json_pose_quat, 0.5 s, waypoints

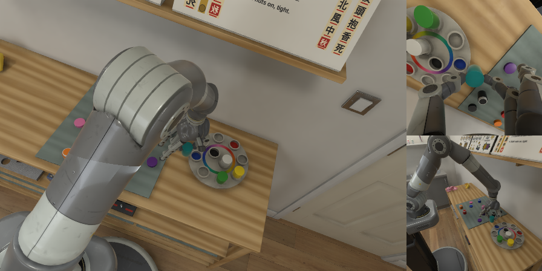R 570 -150 119, 0 0 -100, -54 84 0, 34, tips 0 -29 176, 30 101 174, 0 28 178, -30 95 176. Base. Camera 85 -201 926, 57 1 -82, 29 -94 19
{"arm": {"position": [0.570, -0.150, 0.119], "rotation": [0.001, -0.282, 0.959, -0.001], "gripper": 0.034, "thumb": [0.000, -0.029, 0.176], "index": [0.030, 0.101, 0.174], "middle": [0.000, 0.028, 0.178], "ring": [-0.030, 0.095, 0.176]}, "base": [0.000, 0.000, 0.000]}

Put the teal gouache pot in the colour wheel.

{"arm": {"position": [0.541, -0.234, 0.111], "rotation": [0.000, -0.283, 0.959, -0.002], "gripper": 0.019, "thumb": [0.000, -0.016, 0.172], "index": [0.030, 0.100, 0.174], "middle": [0.000, 0.007, 0.171]}}
